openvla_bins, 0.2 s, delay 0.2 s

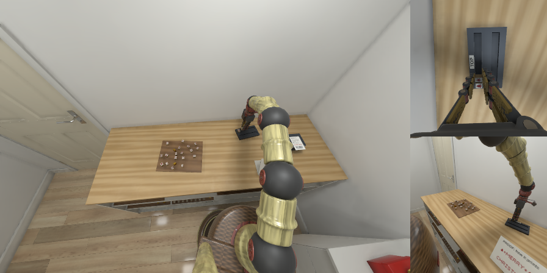R 318 -75 1148, 0 55 84, 28 80 -53, 19. Base. Camera 1833, 0 -55 -84

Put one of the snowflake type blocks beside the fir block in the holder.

127 131 131 135 127 128 26 128 128 128
